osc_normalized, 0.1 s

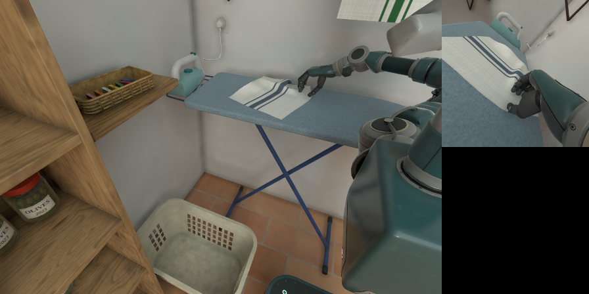R 270 -648 901, 29 -3 -96, 95 -12 29, 27, tips 15 26 125, 21 67 126, 4 68 125, -13 68 121, -27 70 109. Camera 221 311 1320, 33 -70 -63, -91 -42 0

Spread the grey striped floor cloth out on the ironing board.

[-0.052, 0.016, 0.000, -0.001, 0.008, 0.025, 0.29, 0.006, -0.004, 0.002, 0.000, 0.000, 0.000, 0.000, 0.000, 0.000, 0.000, 0.000, 0.000, 0.000, 0.000, 0.000]
